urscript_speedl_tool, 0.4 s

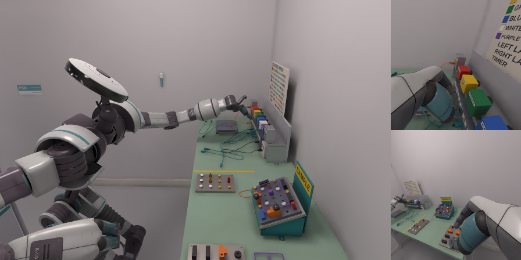R -207 379 347, 5 71 70, 99 -13 7, 13, tips 22 34 153, 23 81 155, 8 54 93. L 389 616 1652, 67 74 2, 1 1 -100, 10, tips 21 -37 153, 23 -80 155, 9 -54 93. Base. Camera 786, -1 40 92, 100 4 0

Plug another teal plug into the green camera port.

speedl(in_tool([0.000, 0.000, 0.000, 0.00, 0.00, 0.00]), a=5) # right
rq_move(227) # right
set_thumb([0.000, 0.000, 0.000]) # right
set_index([0.000, 0.000, 0.000]) # right
set_middle([0.000, 0.000, 0.000]) # right
speedl(in_tool([-0.150, 0.065, -0.074, 0.26, 0.08, -0.45]), a=5) # left
rq_move(229) # left
set_thumb([0.000, 0.000, 0.000]) # left
set_index([0.000, 0.000, 0.000]) # left
set_middle([0.000, 0.000, 0.000]) # left
set_base([0.000, 0.000, 0.000])
